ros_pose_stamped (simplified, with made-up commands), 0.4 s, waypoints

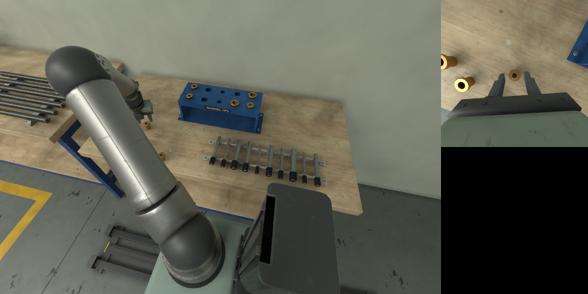R 445 -475 62, 12 -23 -97, -89 -45 0, 42. Base. Camera -50 78 727, 14 -58 -80, -97 -24 0
pose: {position: {x: 0.4453, y: -0.4748, z: 0.0618}, orientation: {x: 0.844, y: -0.519, z: 0.113, w: 0.067}}
gripper: {position: 0.0415}
base: {forward: 0.0000, left: 0.0000, turn_left: 0.000}

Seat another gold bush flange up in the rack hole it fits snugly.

pose: {position: {x: 0.4453, y: -0.4750, z: 0.0432}, orientation: {x: 0.844, y: -0.519, z: 0.115, w: 0.067}}
